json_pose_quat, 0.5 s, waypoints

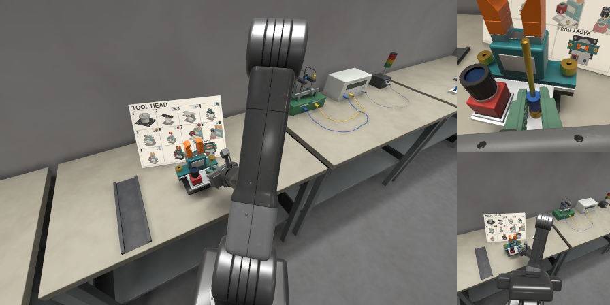R 446 162 128, 56 66 -50, 76 -65 0, 14. Base. Camera -86 12 736, 72 10 -68, 14 -99 0
{"arm": {"position": [0.446, 0.162, 0.128], "rotation": [0.209, -0.787, -0.362, -0.454], "gripper": 0.014}, "base": [0.000, 0.000, 0.000]}

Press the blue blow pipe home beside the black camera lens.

{"arm": {"position": [0.446, 0.163, 0.118], "rotation": [0.206, -0.786, -0.364, -0.456], "gripper": 0.000}}
